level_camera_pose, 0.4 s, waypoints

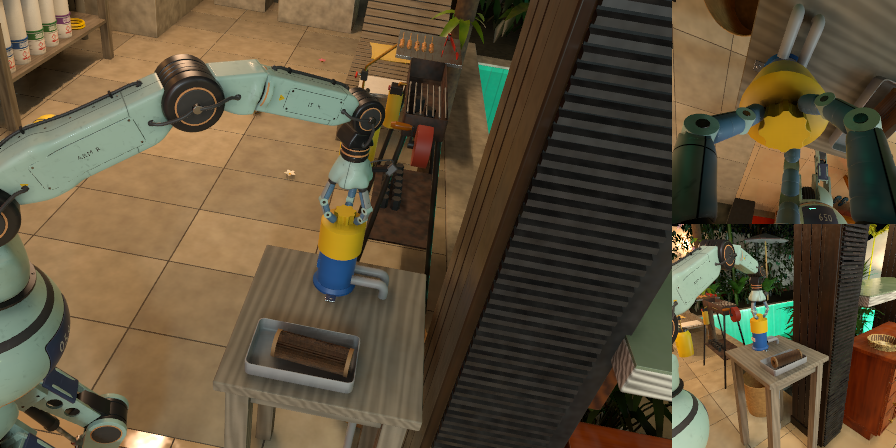R 112 751 1073, 0 100 0, -29 0 -96, 44, tips 0 -30 146, 32 6 146, -19 22 146. Camera 953, 7 59 81, 99 -12 0
R528688518500600500471500404044t500500500i500500500m500500500

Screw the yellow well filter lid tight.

R528681518500600500470500405055t500493500i505505500m491504500
